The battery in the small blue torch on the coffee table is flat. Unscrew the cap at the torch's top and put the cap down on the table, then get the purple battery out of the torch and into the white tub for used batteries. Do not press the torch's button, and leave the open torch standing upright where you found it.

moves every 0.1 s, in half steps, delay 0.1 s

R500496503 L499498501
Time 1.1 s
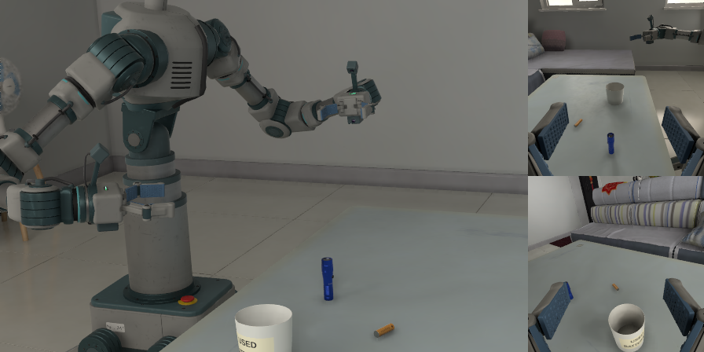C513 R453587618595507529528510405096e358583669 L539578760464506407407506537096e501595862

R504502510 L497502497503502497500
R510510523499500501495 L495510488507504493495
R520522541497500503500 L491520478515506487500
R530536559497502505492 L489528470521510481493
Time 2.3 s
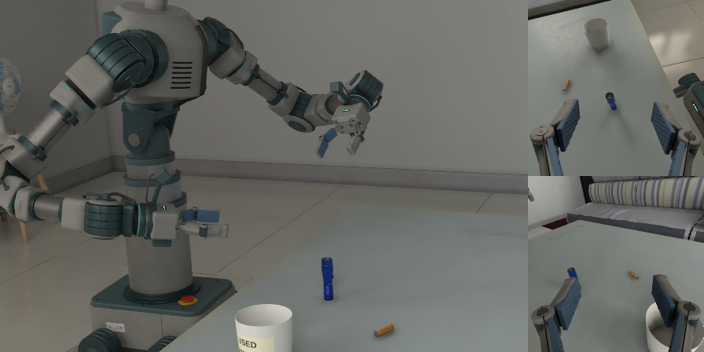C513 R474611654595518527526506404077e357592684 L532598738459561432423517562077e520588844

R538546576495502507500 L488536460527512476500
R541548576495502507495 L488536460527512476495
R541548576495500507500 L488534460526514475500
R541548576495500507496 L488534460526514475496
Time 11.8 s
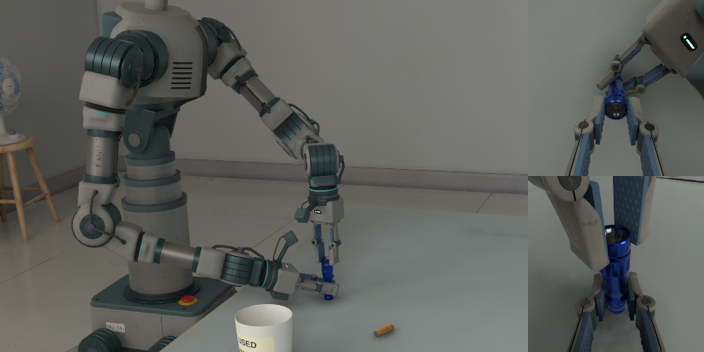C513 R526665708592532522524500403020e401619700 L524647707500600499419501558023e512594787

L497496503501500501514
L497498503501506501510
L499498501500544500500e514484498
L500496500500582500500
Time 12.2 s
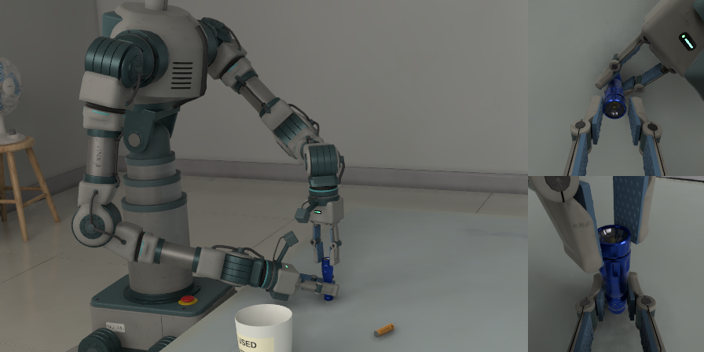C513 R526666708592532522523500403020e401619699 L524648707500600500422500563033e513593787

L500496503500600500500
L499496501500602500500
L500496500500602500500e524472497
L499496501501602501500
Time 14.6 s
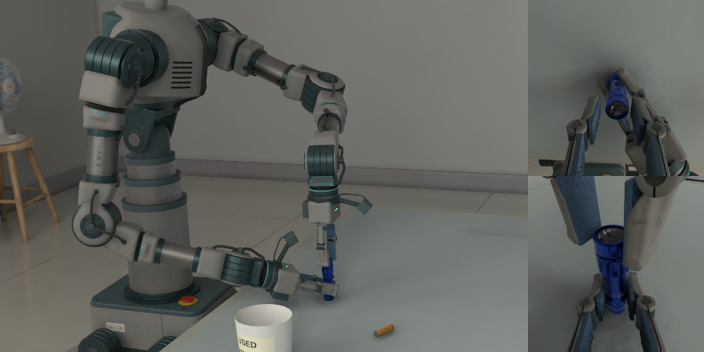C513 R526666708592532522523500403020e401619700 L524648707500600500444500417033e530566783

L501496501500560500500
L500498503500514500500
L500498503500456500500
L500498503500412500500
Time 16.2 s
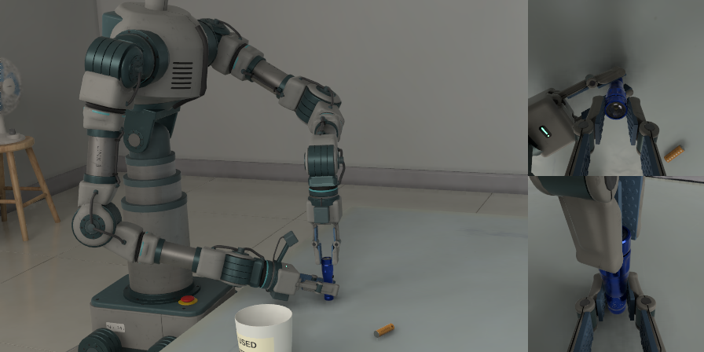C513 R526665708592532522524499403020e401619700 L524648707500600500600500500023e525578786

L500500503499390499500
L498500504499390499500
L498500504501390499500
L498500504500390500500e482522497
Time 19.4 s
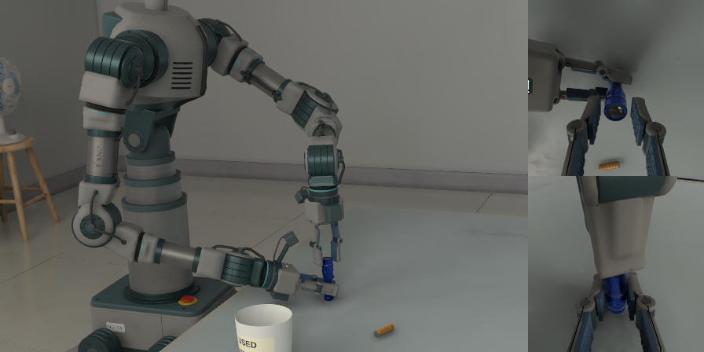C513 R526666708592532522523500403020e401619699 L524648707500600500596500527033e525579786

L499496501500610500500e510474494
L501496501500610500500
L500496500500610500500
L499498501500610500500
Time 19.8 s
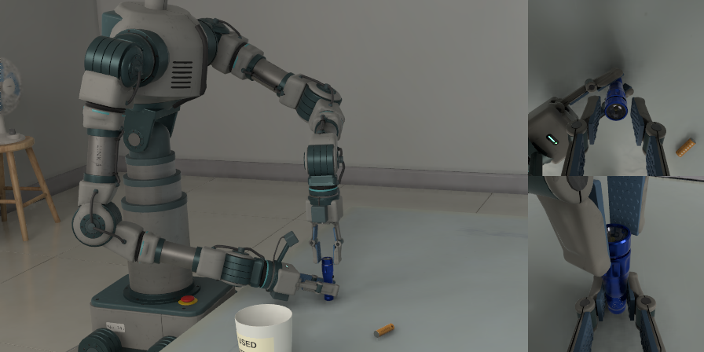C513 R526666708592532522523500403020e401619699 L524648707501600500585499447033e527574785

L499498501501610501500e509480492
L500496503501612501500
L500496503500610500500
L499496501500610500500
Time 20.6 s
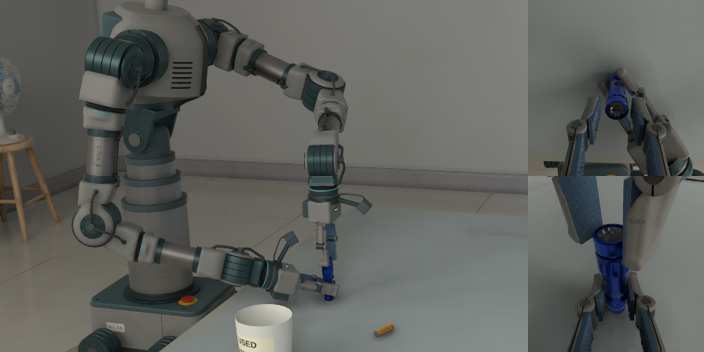C513 R526666708592532522523500403020e401619699 L524648707500600500439500421033e530566783

L500498500500564500500
L500498503500514500500
L500498503500456500500e499502499
L500498503500412500500
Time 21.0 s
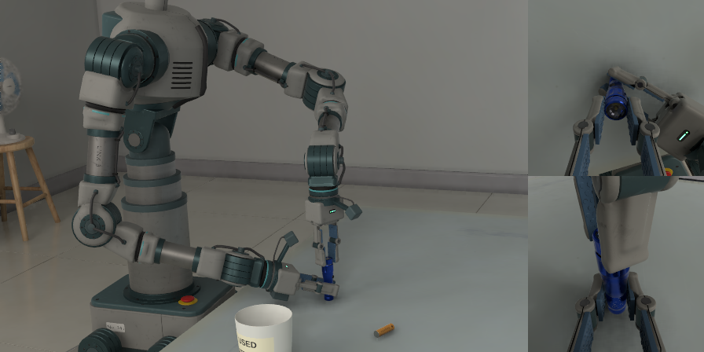C513 R526666708592532522524500403020e401619699 L524648707500600500429500430023e530566783

L500498503500392500500
L500498503500388500500
L500498503499388499500e496514504
L500498503499390499500
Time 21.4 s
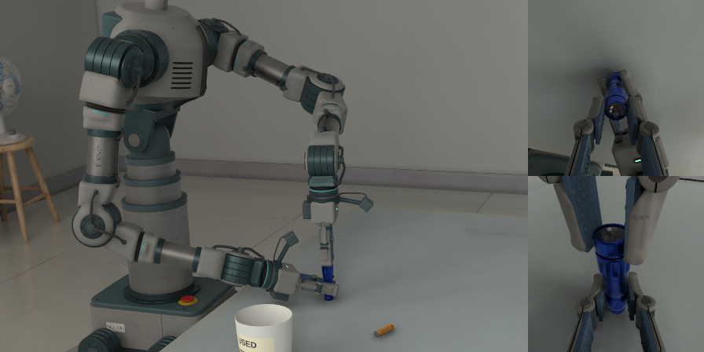C513 R526666708592532522524500403020e401619699 L524648707500600500503500400023e529569784

L500498503500390500500
L500498503500388500500
L500498503499388499500e490518504
L500498503499390499500
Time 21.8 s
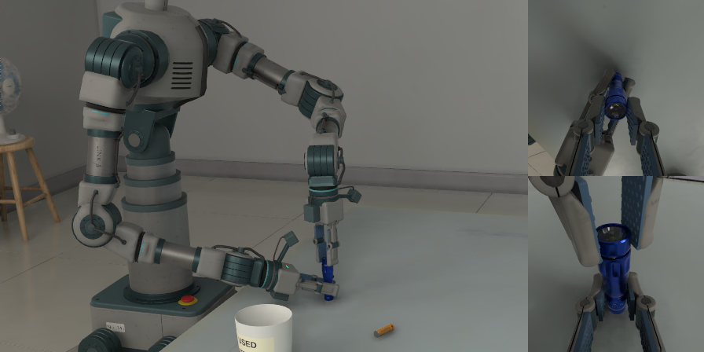C513 R526666708592532522524500403020e401619699 L524648707500600500576500435023e527573785

L500498503500390500500
L498498504500390500500e490520504
L498498504499388499500
L498498504499388499500
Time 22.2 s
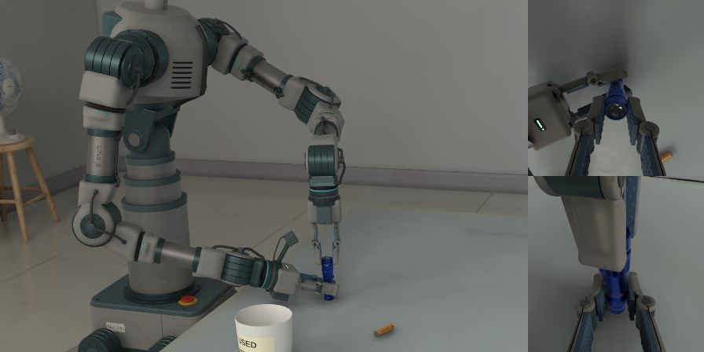C513 R526665708592532522524500403020e401619700 L524648707500600500599500513023e525577786

L500498503500390500500
L499500501500390500500e486520499
L497498503500390497500
L497498503500390497500
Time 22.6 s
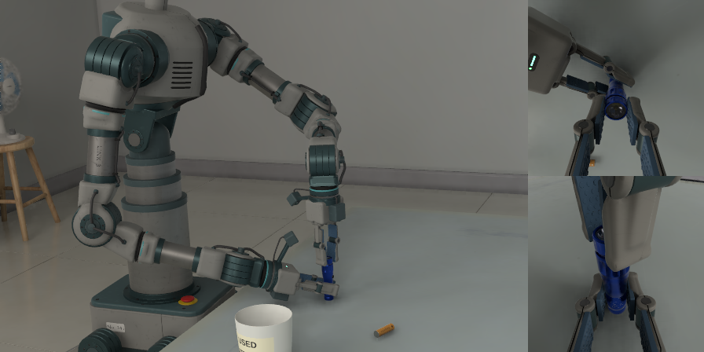C513 R526665708592532522524500403020e401619700 L524648707500600500557500582023e522582787

L498500504500390500500
L498498504500390500500e482522497
L497498503500390500500
L497496503500388500500
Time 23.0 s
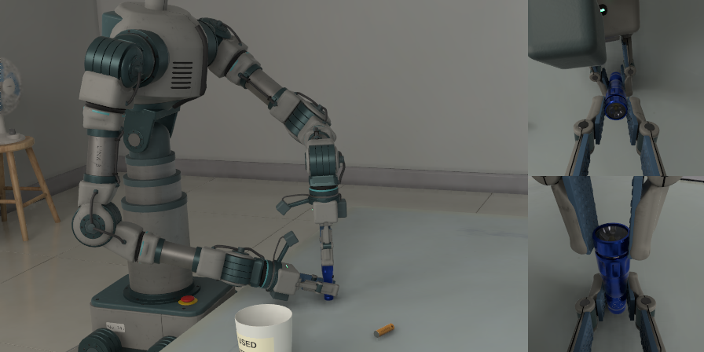C513 R526666708592532522524500403020e401619699 L524647707500600499478501597023e518588787

L497496503500390500500
L497494503500390500500e475520493
L497492503500390500500
L497492503500398500500
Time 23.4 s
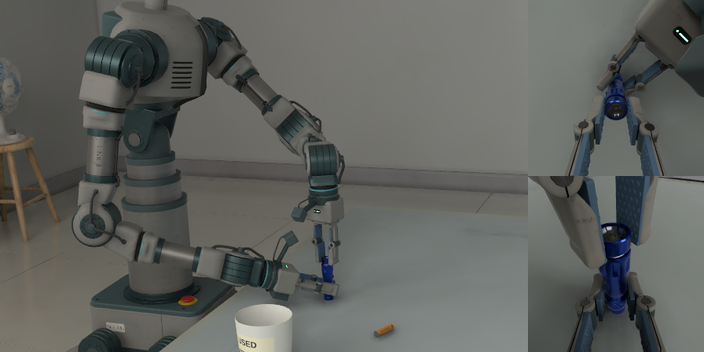C513 R526665708592532522524500403020e401619700 L524647707500600499413501549023e512593787

L497494503501436501500
hold
hold
hold
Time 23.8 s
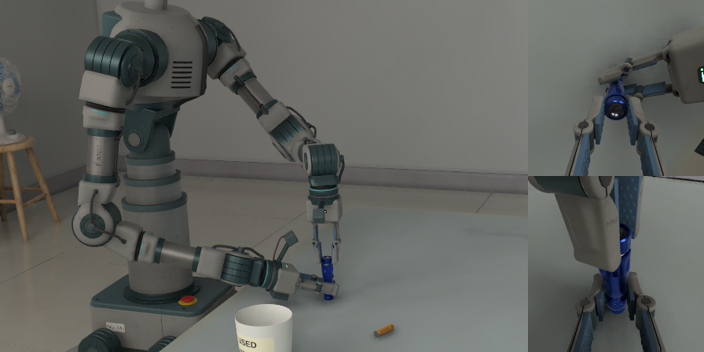C513 R526665708592532522524500403020e401619700 L524647707500600499402500522023e509596787

L499494501500500500514
L499496501500508500510
L499496501501548501500e519484497
L499496501503588500500
L500496500500608500500
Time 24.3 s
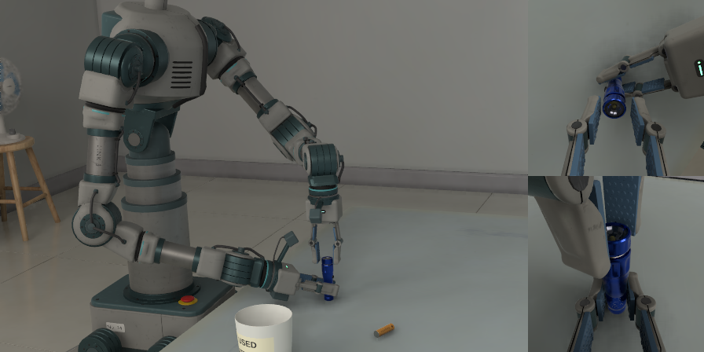C513 R526666708592532522523500403020e401619699 L524647707500600500410500544033e513593787

L500496500499612501500e530472500
L499496501500610500500
L500496503500610500500
L499496501501610501500
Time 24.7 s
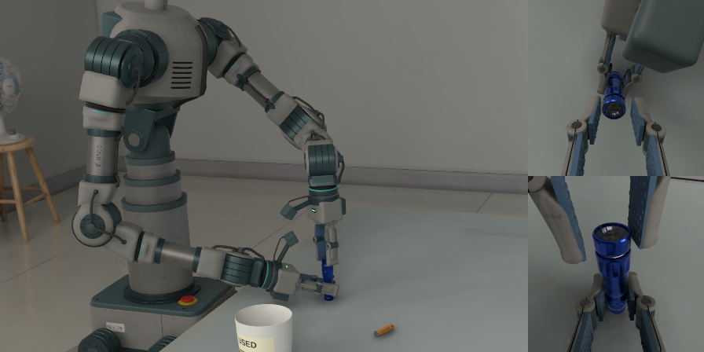C513 R526666708592532522523500403020e401619699 L524647707501600500473500596033e518588787

L500496500501610501500e522470494
L500496500501610501500
L501496501500610500500
L500496503500612500500
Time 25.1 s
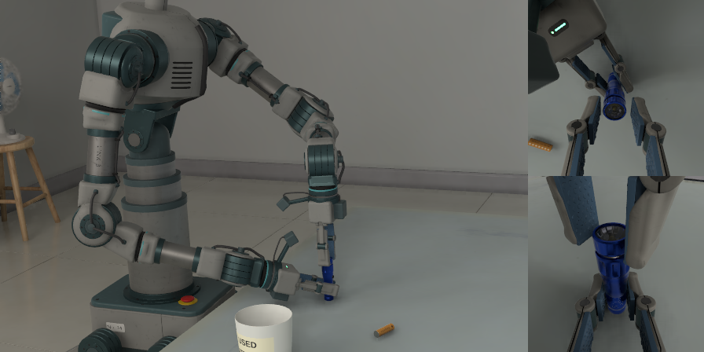C513 R526666708592532522523500403020e401619699 L524647707500600500553499585033e522582787

L499496501501612501500e516474494
L499496501501610501500
L500496503500610500500
L500496503500610500500
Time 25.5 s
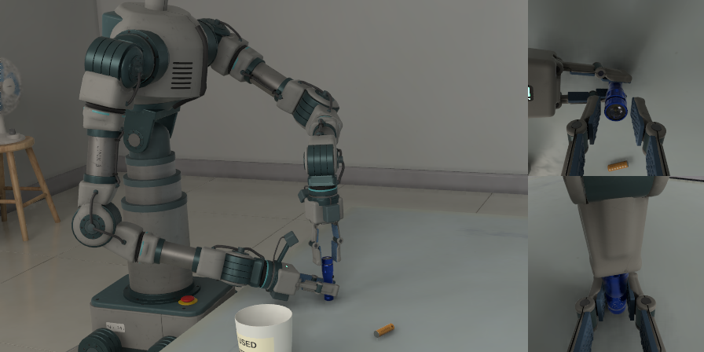C513 R526666708592532522523500403020e401619699 L524647707500600500598500518033e526577786

L501496501500610500500e509474492
L500498500501610501500
L500496500501610501500
L497496503500612500500
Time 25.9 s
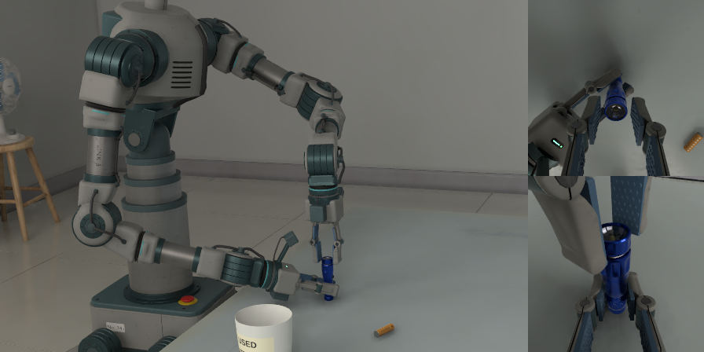C513 R526666708592532522523500403020e401619699 L524647707500600500580500440033e527572785

L499496501500612500500e510480494
L499498501500610500500
L500496500500610500500
L501494501500610500500
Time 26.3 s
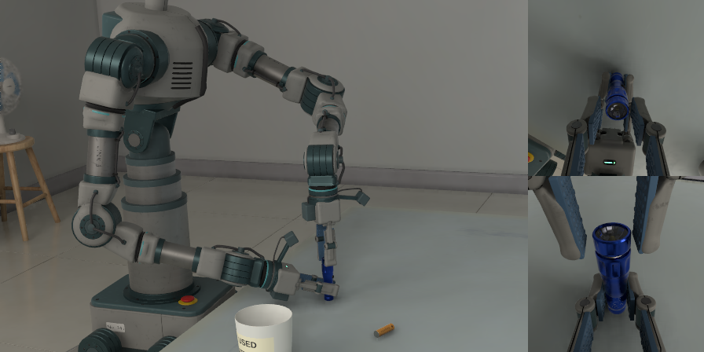C513 R526666708592532522523500403020e401619699 L524648707500600500509500400033e529569784

L500496503500612500500e502482490
L499498501500610500500
L499496501500602500466
L499498501500564500500
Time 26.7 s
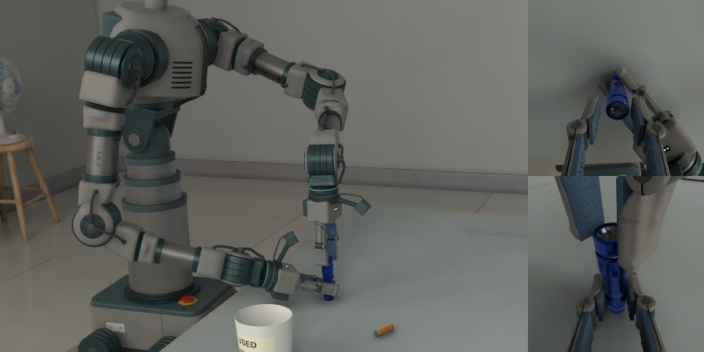C513 R526666708592532522524500403020e401619699 L524647707500600499433500426033e530565783

L500498503500516500500
L500500503500458500500
L500500503500412500500e497510500
L500500503500392500500
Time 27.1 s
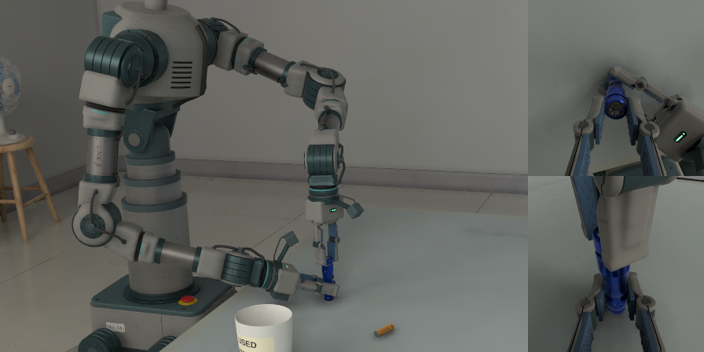C513 R526666708592532522524500403020e401619699 L524647707500600499435499424023e530566783

L500500503500386500500
L500500503500388500500
L500500503500388500500
L500500503500388500500e493516504
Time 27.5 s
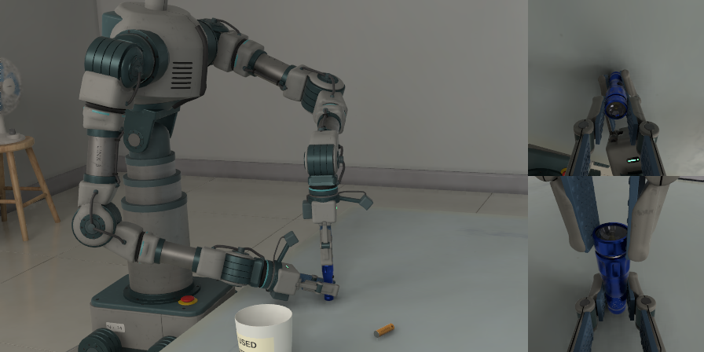C513 R526666708592532522524500403020e401619699 L524647707500600500513500401023e529570784

L501500504500388500500
L501500504500386500500
L501500504500386500500
L498500504500388500500e490518504
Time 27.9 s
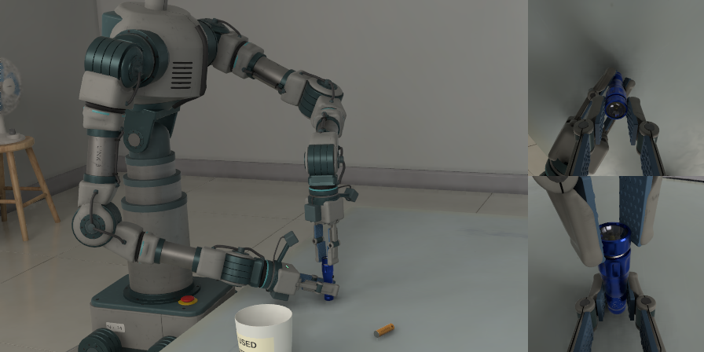C513 R526666708592532522524500403020e401619699 L524647707500600499582500443023e527574785

L498500504500386500500
L498500504500386500500
L500500506500388500500
L498500504500386500500e487522501
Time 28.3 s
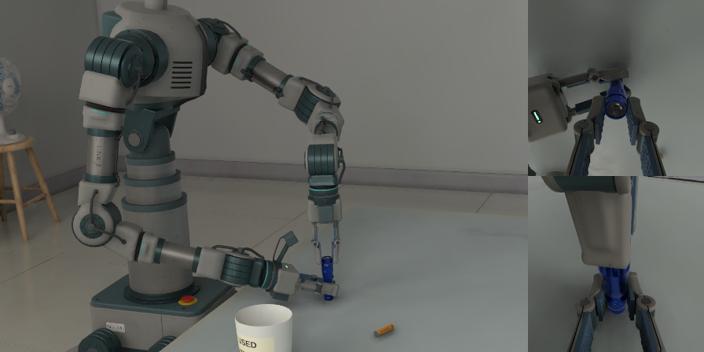C513 R526666708592532522524500403020e401619699 L524647707500600499597500523023e525578786

L498500504501388499500
L498500504501388499500
L498500504500388500500
L498500504500386500500e482524500
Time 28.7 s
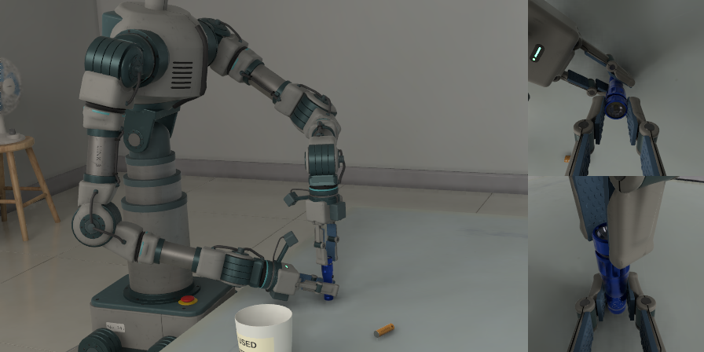C513 R526665708592532522524500403020e401619699 L524647707500600500549500587023e521584787

L498500504501388499500
L498500504501388499500
L497498503500388500500
L497496503500388500500e477524499
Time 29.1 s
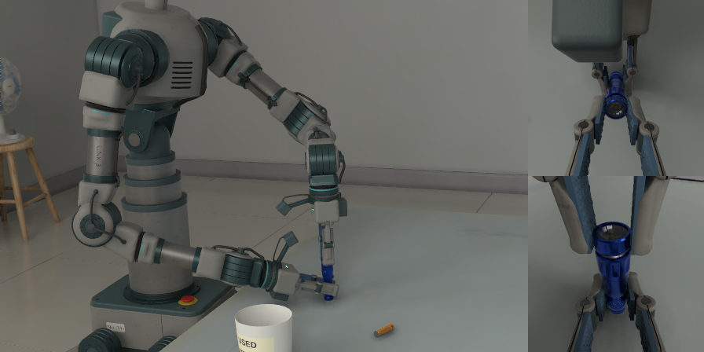C513 R526665708592532522524500403020e401619699 L524647707500600500468500595023e517589787

L497496503500388500500
L497494503500388500500
L497494503500394500500e473520494
L497494503500434500500
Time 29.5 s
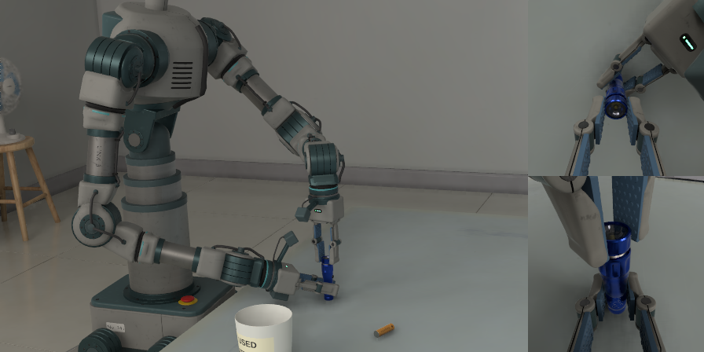C513 R526665708592532522524500403020e401619699 L524647707500600499409500541023e512594787

L498494504501476501500
L498496504501494501500
hold
L497494503
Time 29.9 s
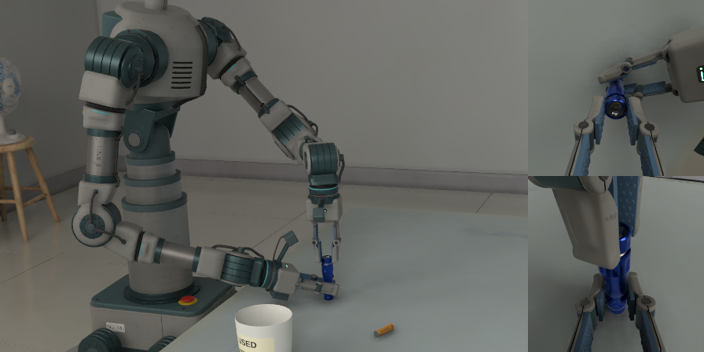C513 R526665708592532522524500403020e401619699 L524647707500600499402500522023e511595787

L497494503500500500515
L497496503500500500510
L497498503501508501500
L500500503501546501500
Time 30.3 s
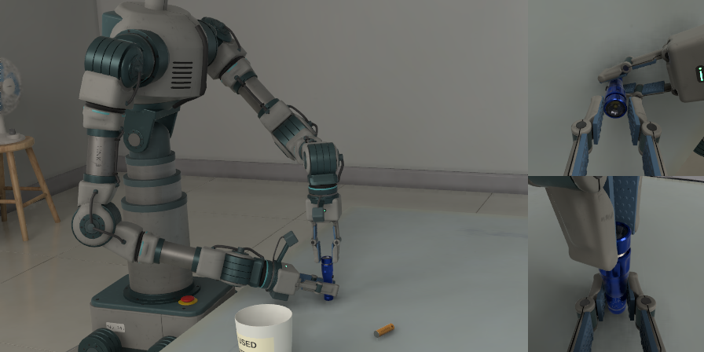C513 R526666708592532522523500403020e401619699 L524647707500600499403500522033e511595787

L501498501500588500500
L501496501500606500500e530472500
L499496501500610500500
L501496501500612500500
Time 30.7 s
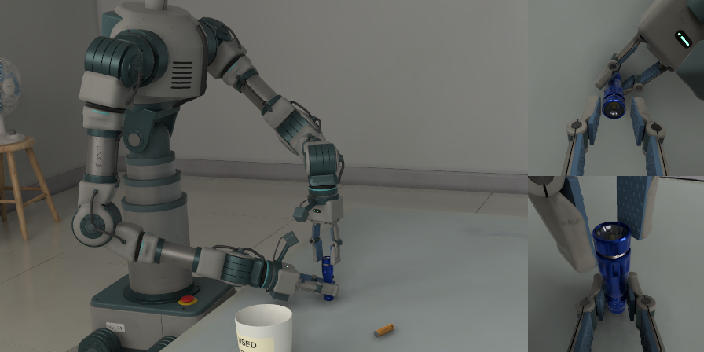C513 R526666708592532522523500403020e401619699 L524647707500600500435500576033e516590787

L501496501501612501500
L501496501501610501500e523470496
L499496501500610500500
L499496501500612500500
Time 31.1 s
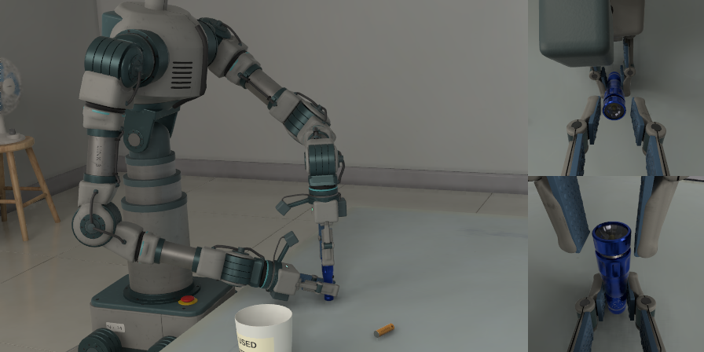C513 R526666708592532522523500403020e401619699 L524647707500600500513500599033e521584787

L499496501501610501500
L501496501501610501500e519472494
L500496503500610500500
L501496501500610500500
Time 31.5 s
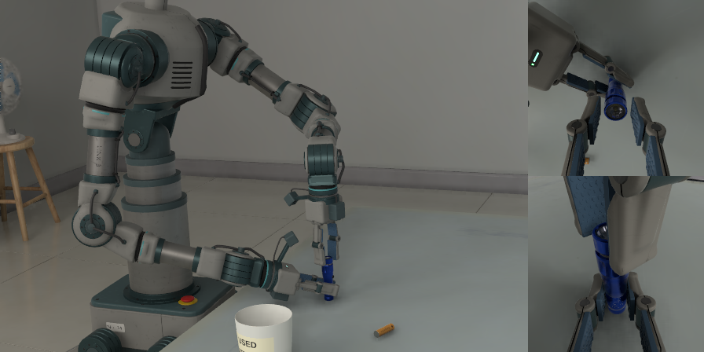C513 R526666708592532522523500403020e401619699 L524647707501600500582500557033e525579786

L500496500501610501500
L499496501501612501500e509474492
L499496501500612500500
L500496503500610500500
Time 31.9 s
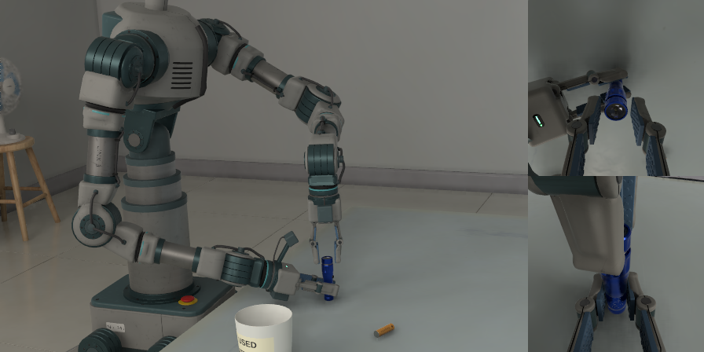C513 R526666708592532522524500403020e401619699 L524647707500600500597500477033e527574785

L499498501500610500500
L500496500500610500500e509480492
L500496500500610500500
L500496503500612500500
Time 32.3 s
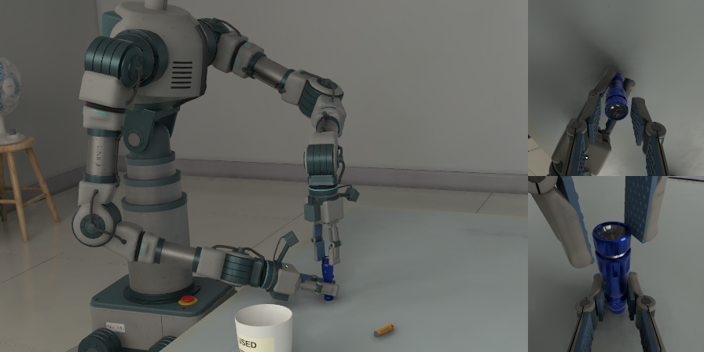C513 R526666708592532522523500403020e401619699 L524647707500600500549499413033e529570784

L499496501501612501500
L500496503500610500500e504482489
L499498501500610500500
L499496501500612500500
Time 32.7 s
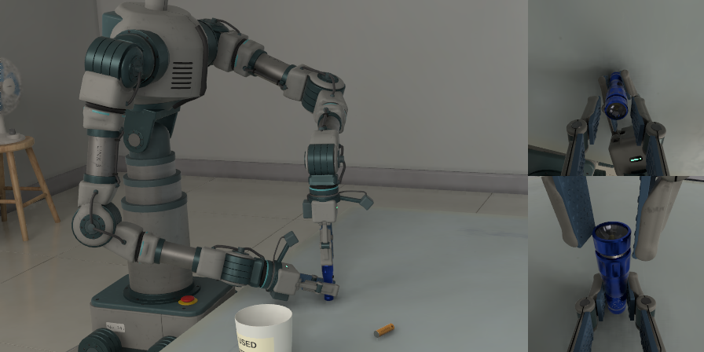C513 R526666708592532522524500403020e401619699 L524647707500600499468500405033e530566783

L499496501500604500467
L501498501500564500500
L500500503500516500500
L500498503500456500500e499504499
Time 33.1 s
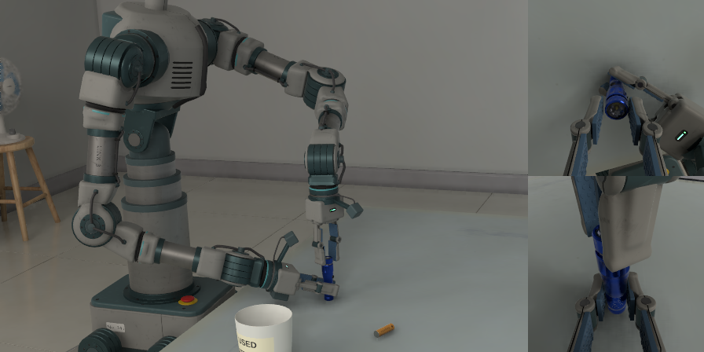C513 R526666708592532522523500403020e401619699 L524647707500600500420500440024e530565782

L500498503500410500500
L500500503500392500500
L500500503500390500500e494516502
L500500503500390500500
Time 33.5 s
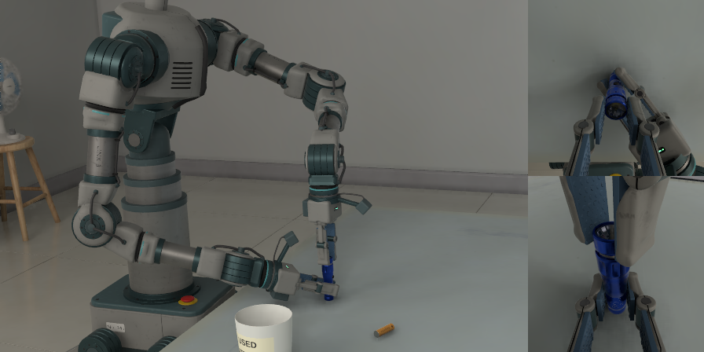C513 R526666708592532522524500403020e401619699 L524647707500600499473499404023e530567783

L500500503500390500500
L500500503499390499500
L500500503499388499500e491516502
Re504500507 L500500503500390500500
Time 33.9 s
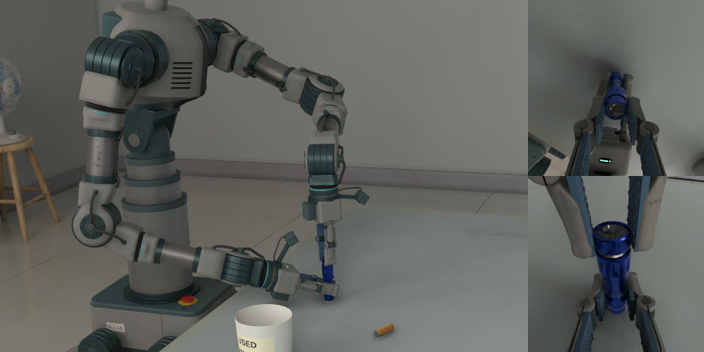C513 R526666708592532522524500403020e401619699 L524647707500600499552499415023e528571785

L500500503500390500500
L500500503500388500500
L500500503500388500500
L500500503499390499500e489520502
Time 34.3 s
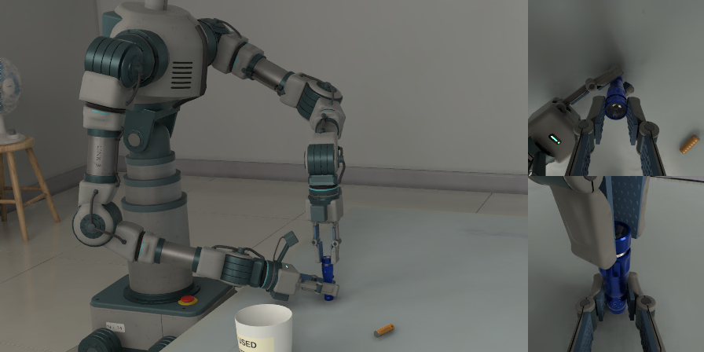C513 R526666708592532522524500403020e401619700 L524647707500600500598500482023e526576786

L500500503499388499500
L500500503500390500500
L500500503500390500500
L498500504499390499500e486522502
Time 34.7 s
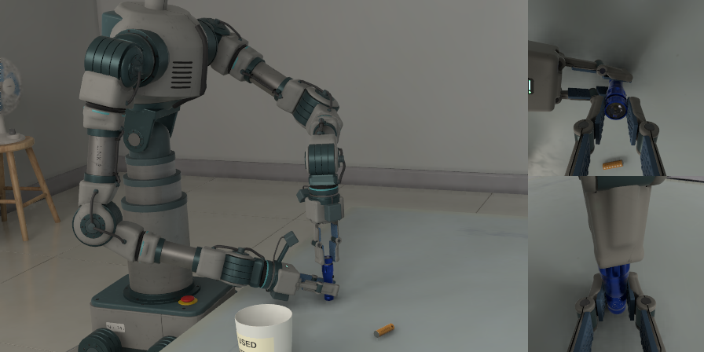C513 R526666708592532522523500403020e401619700 L524647707500600500579500561023e523581786

L498500504499390499500
L498500504500388500500
L500500503500388500500
L499500501500388500500e480524496
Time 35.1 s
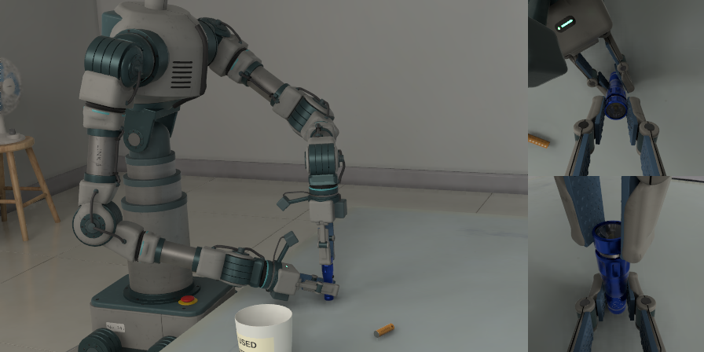C513 R526666708592532522524500403020e401619700 L524647707500600499509501600023e519586787

L497498503500388500500
L497496503500390500500
L497496503500390500500e475522496
L497494503500388500500
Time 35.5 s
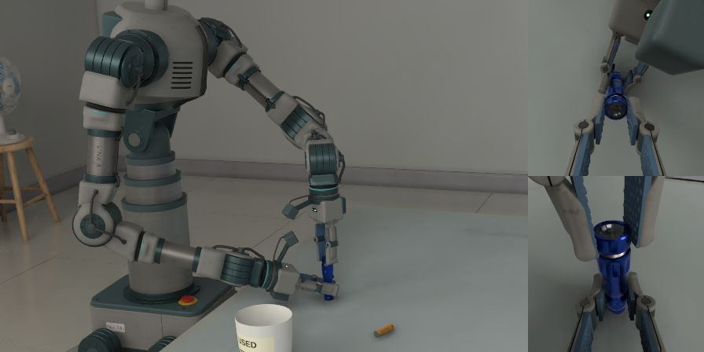C513 R526665708592532522524500403020e401619700 L524647707500600499432500573023e515591787

L498494504500396500500
L497494503500436500500
L499494501500478500500
hold
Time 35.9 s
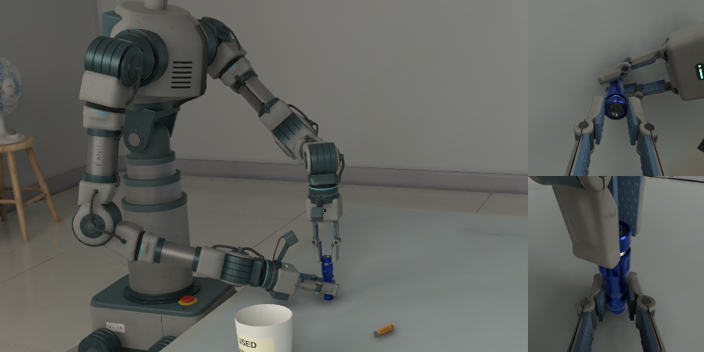C513 R526665708592532522524500403020e401619700 L524646707500600499402500522023e511594787

hold
L497496503501500501515
L497498503501508501510
L499498501500548500500e518486500
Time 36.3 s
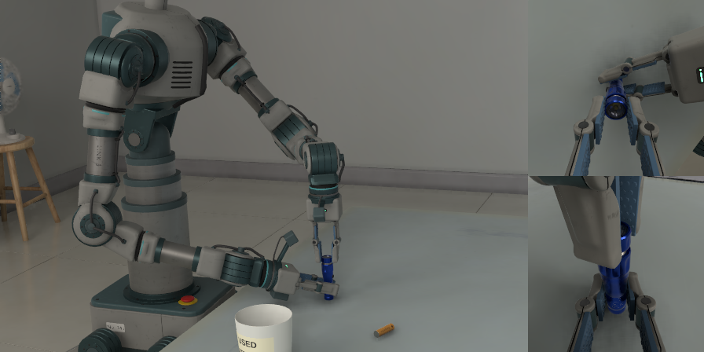C513 R526666708592532522523500403020e401619700 L524647707499600500402499522029e511594786

L501498501500590500500
L501496501500608500500
L499496501500610500500
L499496501500610500500e526470499
